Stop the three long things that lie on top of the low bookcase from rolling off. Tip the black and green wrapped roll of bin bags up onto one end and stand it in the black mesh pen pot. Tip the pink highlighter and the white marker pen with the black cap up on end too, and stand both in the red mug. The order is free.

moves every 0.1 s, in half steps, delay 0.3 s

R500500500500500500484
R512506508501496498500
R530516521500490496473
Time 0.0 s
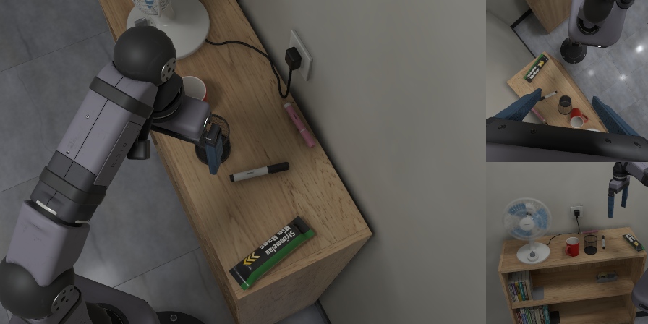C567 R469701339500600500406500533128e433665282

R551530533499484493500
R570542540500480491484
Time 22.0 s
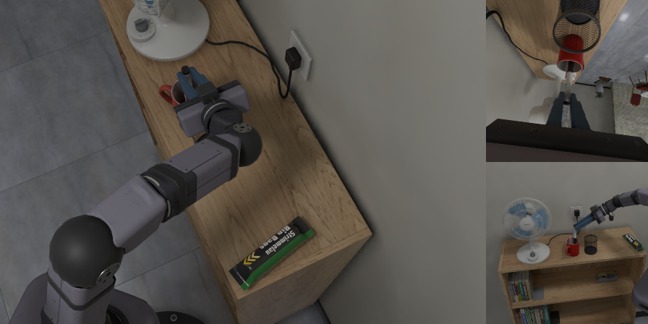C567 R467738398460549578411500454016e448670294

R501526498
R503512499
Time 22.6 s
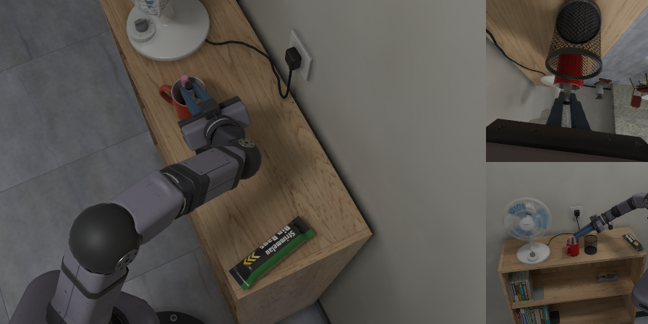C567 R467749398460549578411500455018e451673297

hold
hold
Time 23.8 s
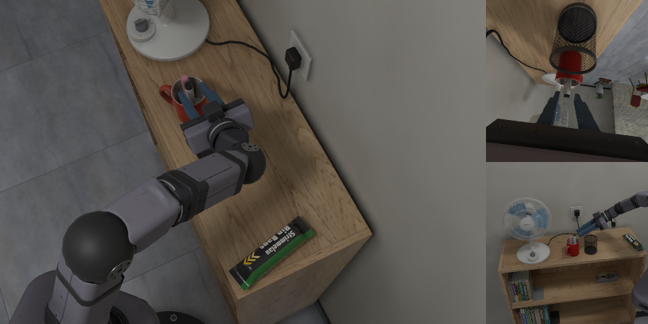C567 R470743393460549578411500455037e449671293

R530502423479528508513
R533510422479530508500
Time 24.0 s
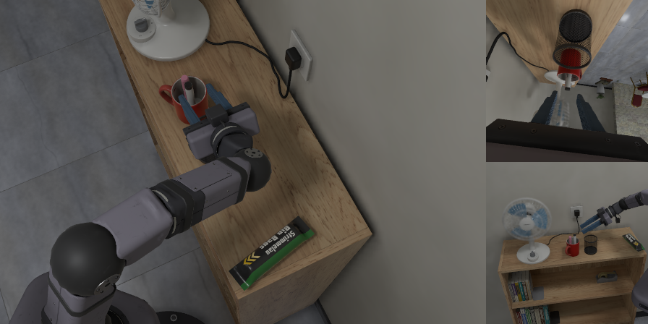C567 R473737387462550578410499457050e446669288

R532512424479532508513
R530514423477532507500
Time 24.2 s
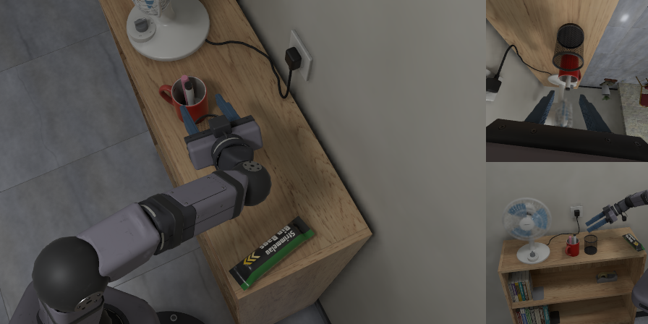C567 R476736380468554578406495466063e442667283

R528516423477532507500
R530518423477532507500
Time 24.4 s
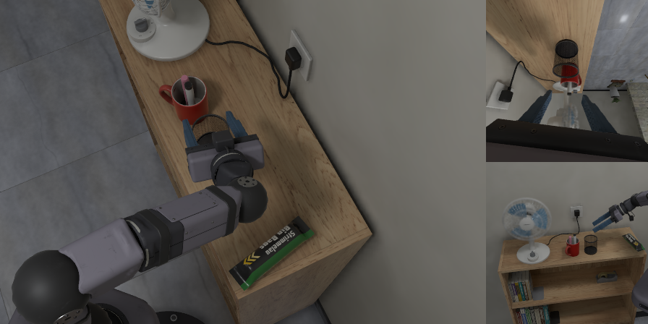C567 R479736371476559577403490477076e437665279

R532520424477532507500
R532522424477532507500
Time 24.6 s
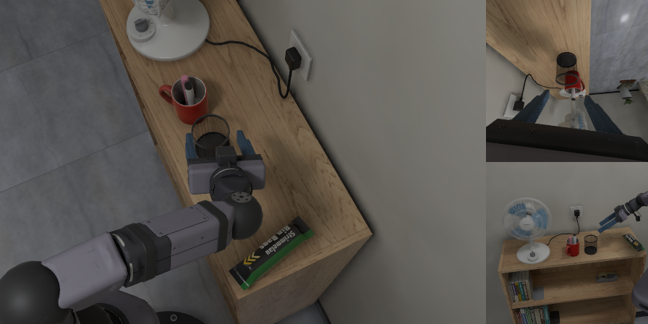C567 R483738363483564575401486490088e432664275

R530524423477532507500
R528524423479530508500
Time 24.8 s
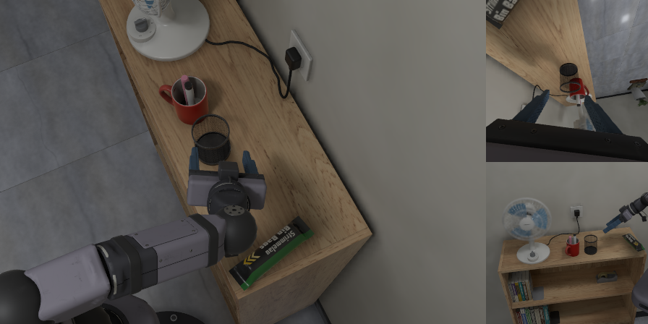C567 R486740354491570571402483504088e428664273

R526528422479530508500
R526530422477532507500
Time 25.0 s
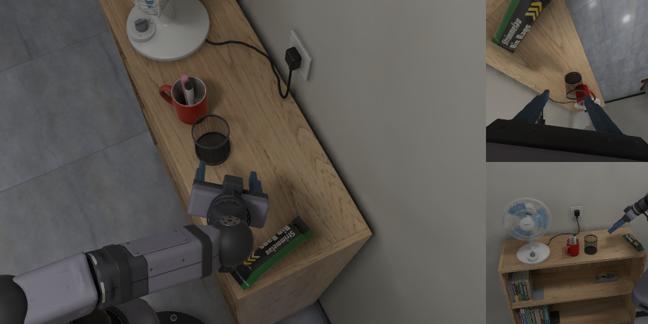C567 R489742346497575566403481517088e424664271

R527530424478532505500
R525532425477532507500
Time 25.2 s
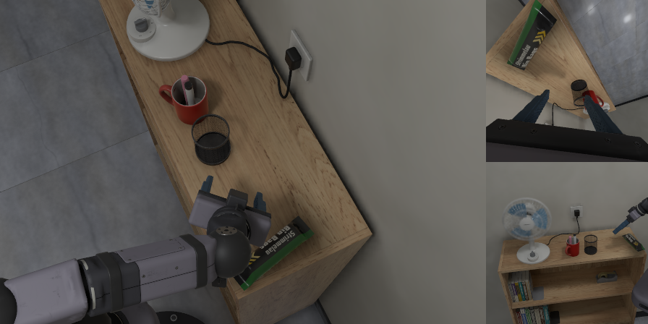C567 R492744337502580560407480530088e422664271

R525536425477532507500
R523538433477532507500
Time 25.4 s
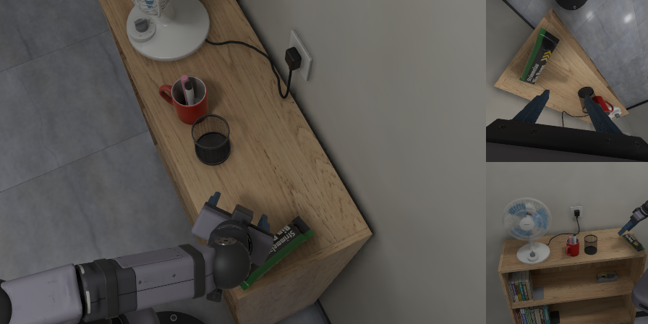C567 R496748327508586551413481546088e420665270

R519540442479532508500
R514538460482526505500
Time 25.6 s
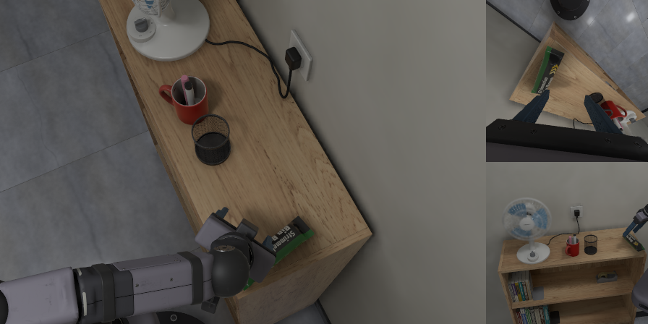C567 R498751320511589545418482554088e420665271

R510530478485520504500
R503518493490512502500
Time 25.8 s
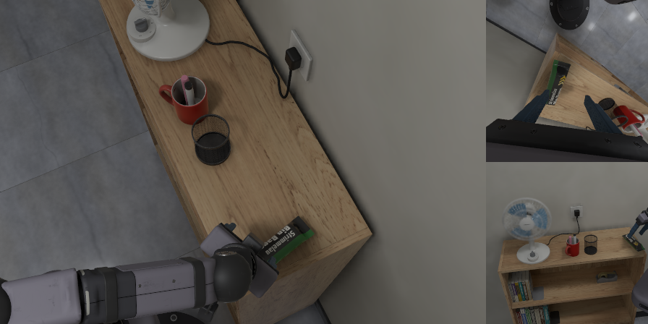C567 R500755313513592536426485565088e421664271

hold
hold
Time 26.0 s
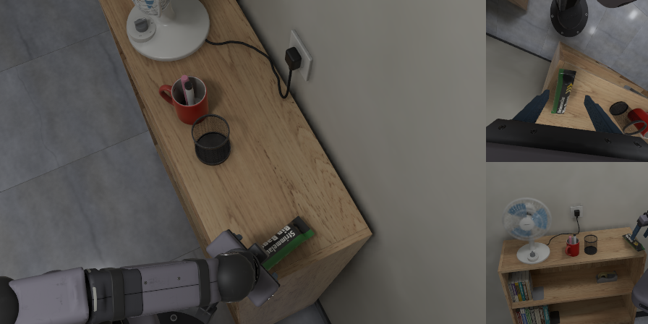C567 R502759308514595528433488574088e423664271

hold
R500522504
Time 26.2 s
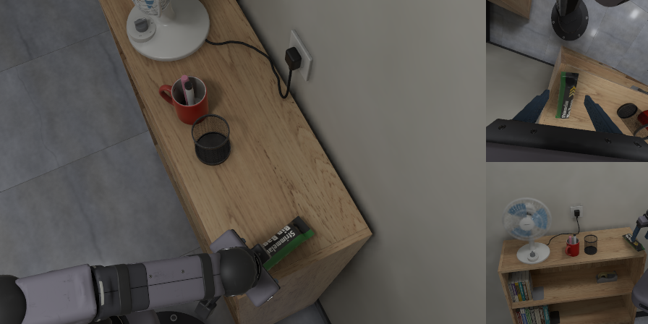C567 R503762307515596524437491577088e424664272

R500546509
R499554511
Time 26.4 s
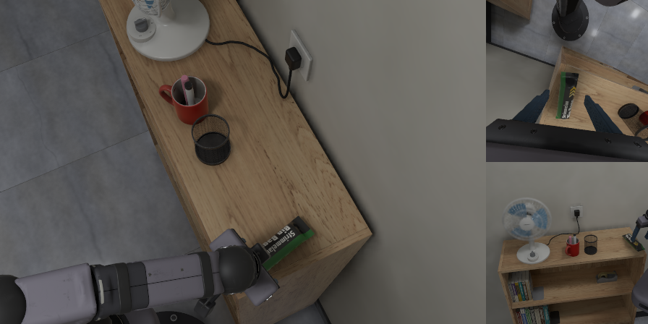C567 R503762307515596523437491578088e424664272

R500550509
R500540504
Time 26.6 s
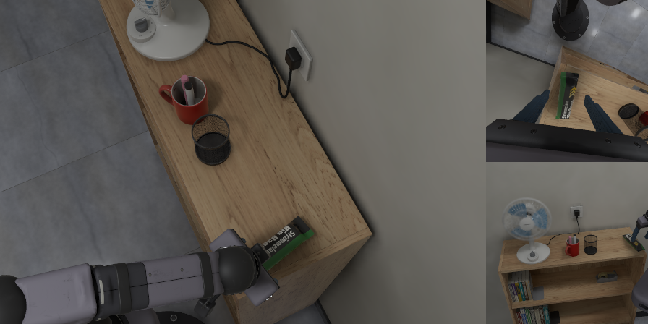C567 R503763308515596523437491577088e425664272

R501526503
R501514503
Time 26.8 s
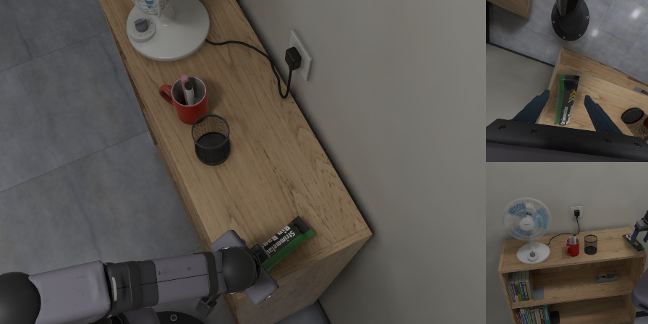C567 R503769309515596523437491577088e428664273

R502508501
R500504500
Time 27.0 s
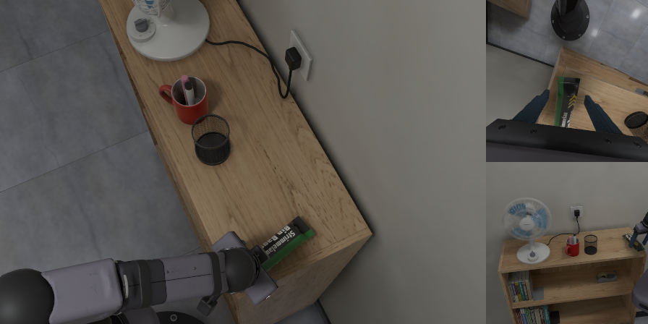C567 R503774309515596523437491577088e431664274

hold
hold
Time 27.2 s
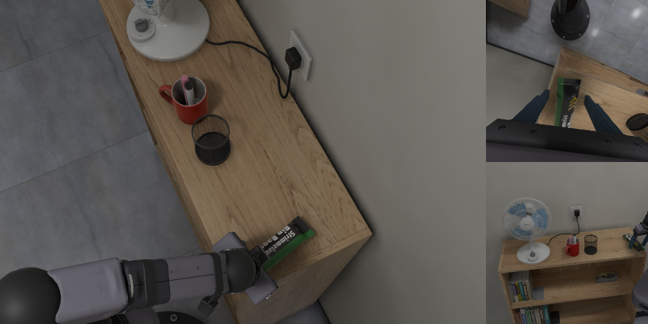C567 R503776310515596523437491577088e432664274

R500500500500500500460
R500500500500500500460
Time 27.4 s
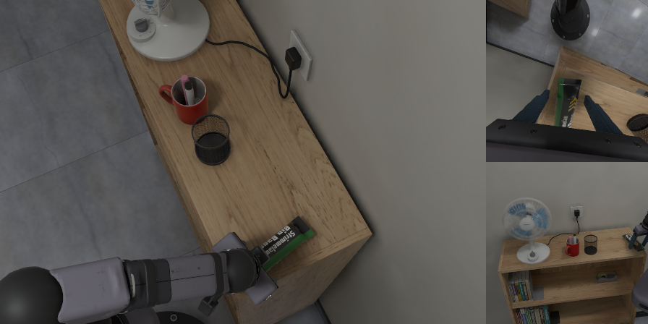C567 R503776310515596523437491577088e433664274

R500500500500500500460
R500500500500500500460
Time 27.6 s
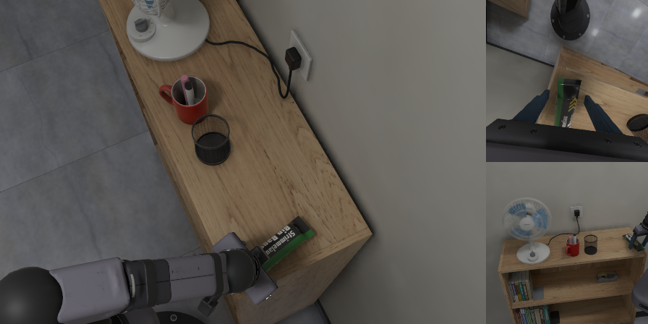C567 R503776310515596523437491577088e432664274

R500496500500500500490
R502480501500500500490
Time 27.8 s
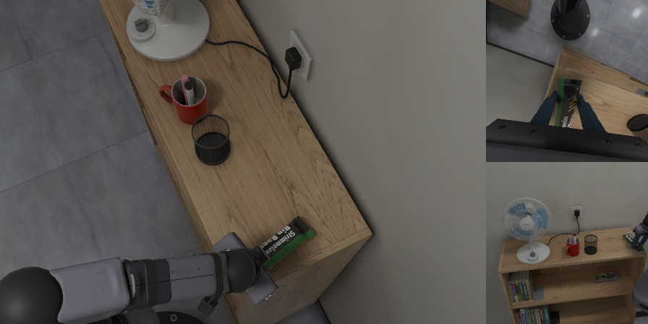C567 R503776310515596523437491577050e432664274

R502460501501502503490
R498444504500506509500
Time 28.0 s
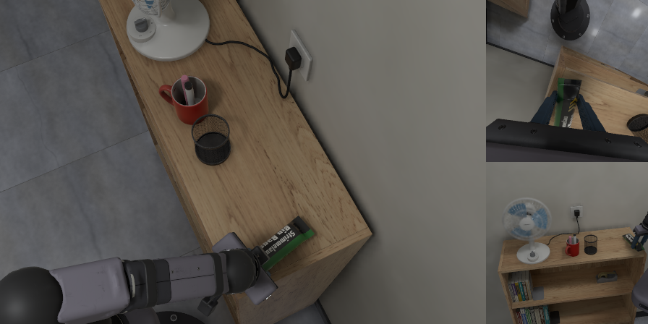C567 R503776310515596523437491577050e432664274

R496434505499510515500
R493432510500514524500
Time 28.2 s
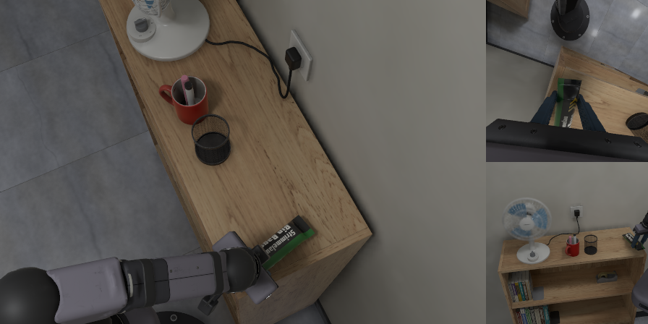C567 R503774310514596523438491578050e432664274

R491436514501518529500
R491450514501516525500
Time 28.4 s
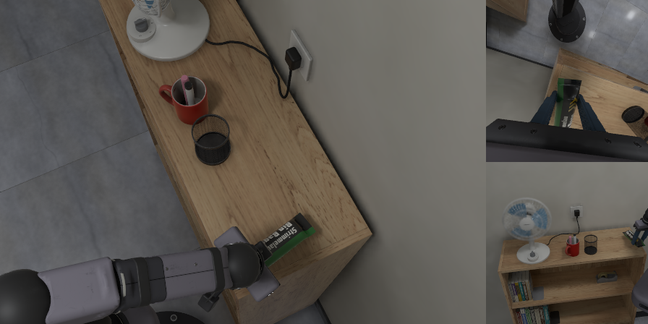C567 R502765310509597522441487580050e430664273

R492464512500512518500
R494480508500506509500
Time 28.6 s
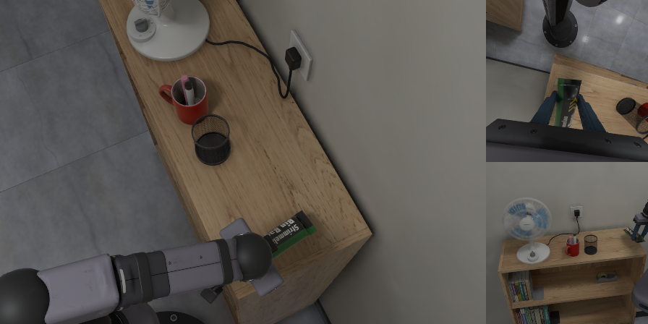C567 R501760311502598522447483583050e431664274

R498492504501502503500
R500498500
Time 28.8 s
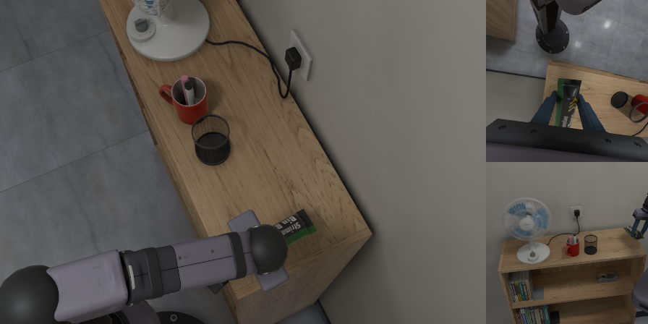C567 R500754313494597522454478586050e435665275

hold
R500498500502500501500
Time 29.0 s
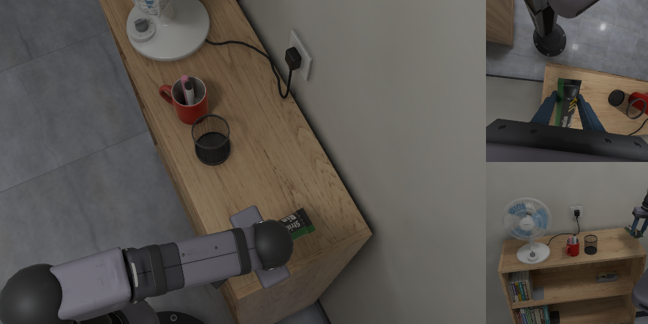C567 R500754313492597522455477587050e435665275

R497488507501504507500
R491476514500508513500
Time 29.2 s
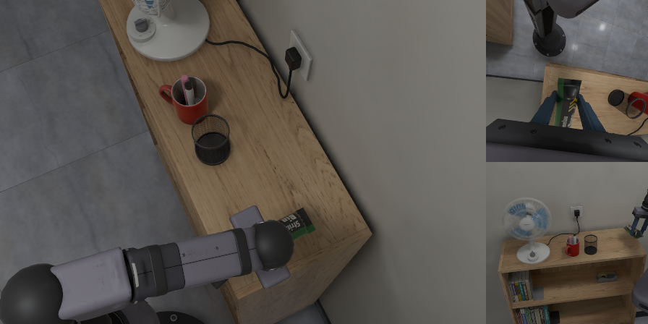C567 R500754313492597522455477587050e435665275

R486460524500514522500
R481448535500518529500
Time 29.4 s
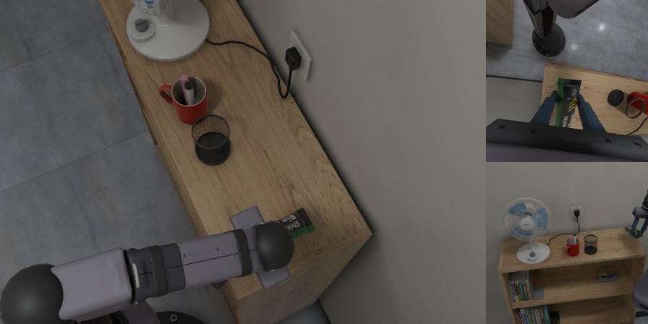C567 R500753313491597522456476587050e436665275

R480446542500520533500
R481450544500520533500
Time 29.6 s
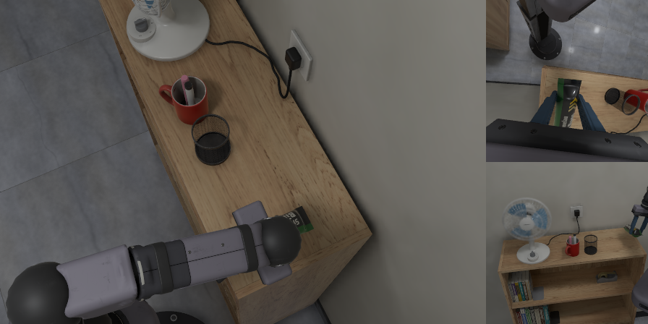C567 R499750315486596523461474588050e437665276

R479454548502520534500
R478456551502520534500
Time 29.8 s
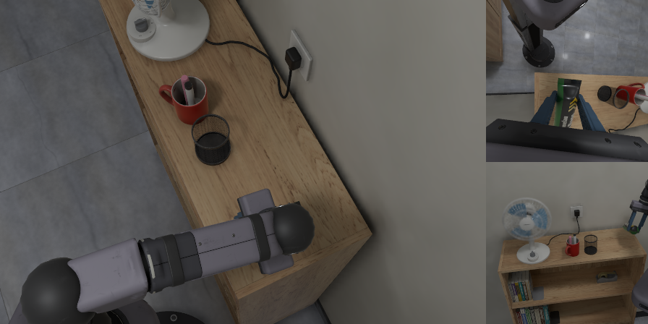C567 R497744319476594523471470591050e441666277

R477458553501520531500
R478458556501520531500
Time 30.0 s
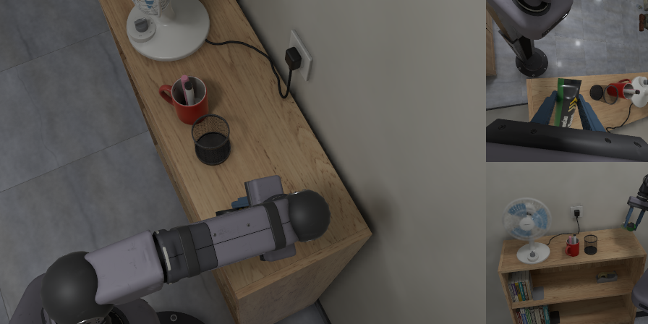C567 R495739324466591525482468593050e446667279

R477460558502520534500
R479462559502520534500
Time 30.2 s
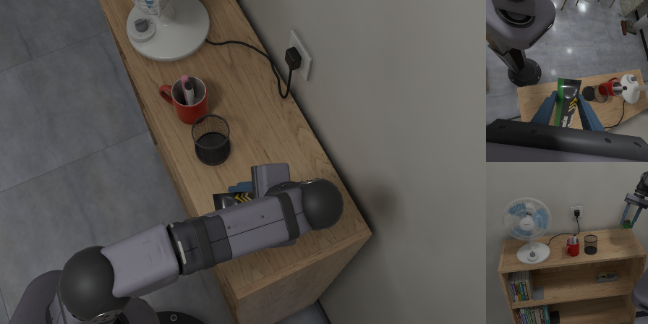C567 R492734330457586528494466594050e451669282

R479464559500520533500
R478466560500522533500
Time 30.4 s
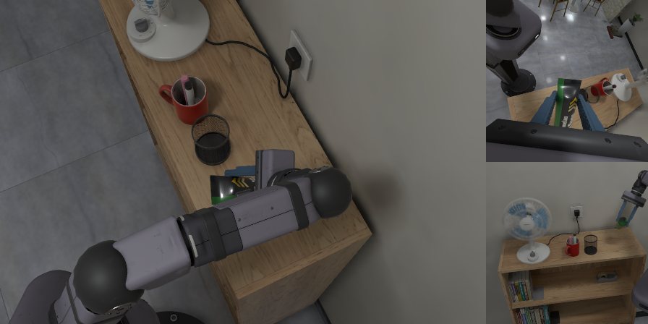C567 R490730336449580531505467594050e455670284

R479470563500522533500
R481474564502520532500
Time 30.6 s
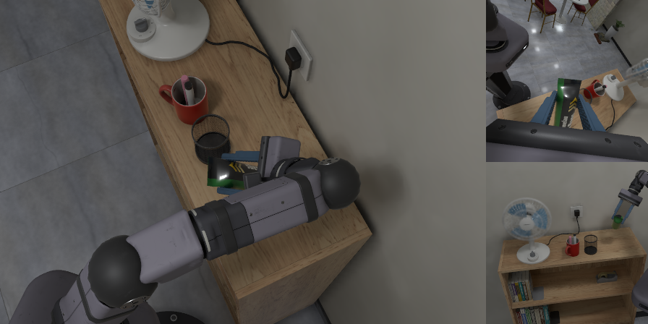C567 R487726343442573535516468593050e458673286

R480478566502520532500
R477478567500522533500
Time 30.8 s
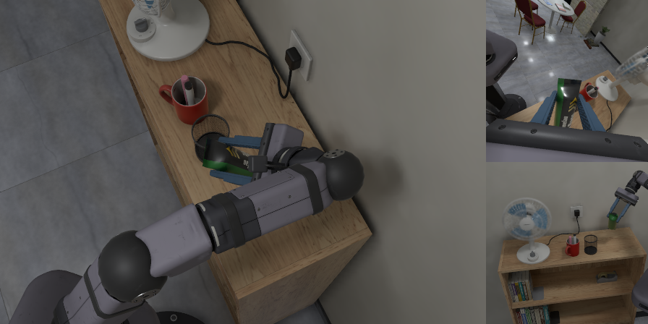C567 R485722349436566540528472592050e461674288

R477480567500522533500
R480482566500520533500
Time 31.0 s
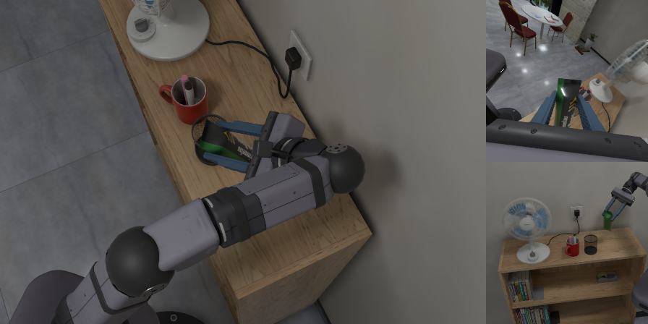C567 R483720356431557545537475589050e463676290

R484488561500520533500
R488496554501520531500
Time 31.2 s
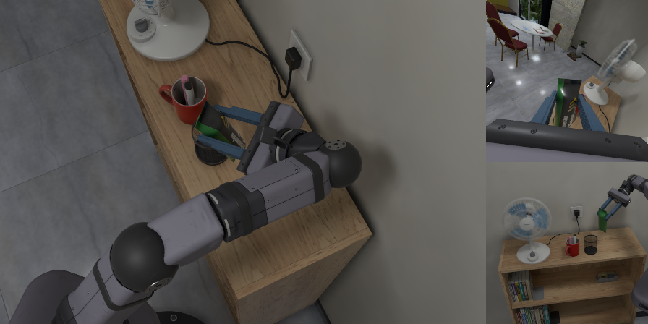C567 R480717364428549550547481586050e464677292

R492500540501518527500
R494504526499514521500
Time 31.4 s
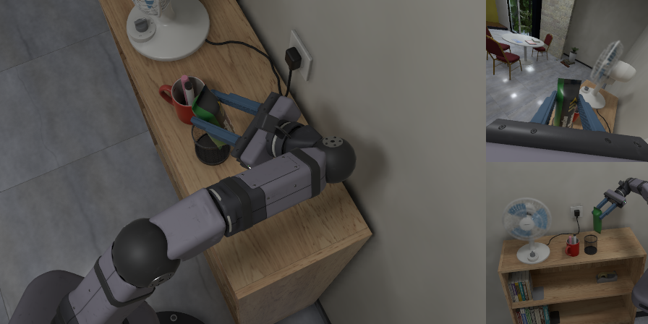C567 R478716371427540555555488582050e464678294

R497504512499508511500
hold
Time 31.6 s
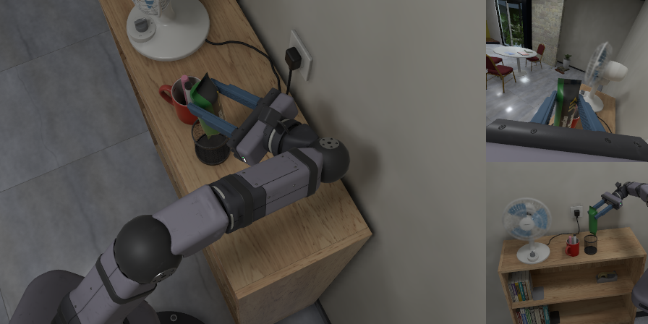C567 R477716377427531561562495578050e465678295

hold
hold
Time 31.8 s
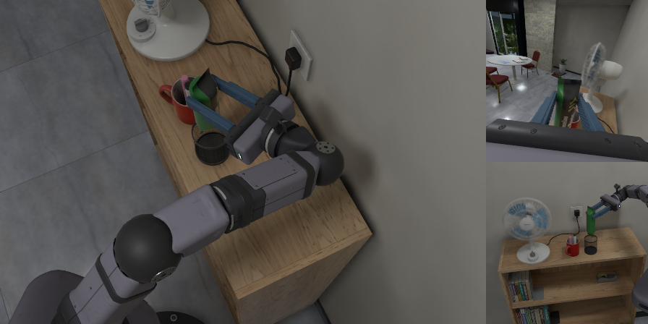C567 R476716379428526564566500575050e465679295

R500498500
R503514499
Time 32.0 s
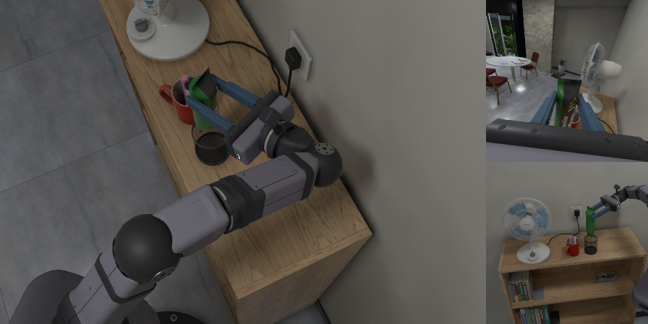C567 R476716379428526564566500575050e464678295

R507544494
R508572493499500502500
R506590496
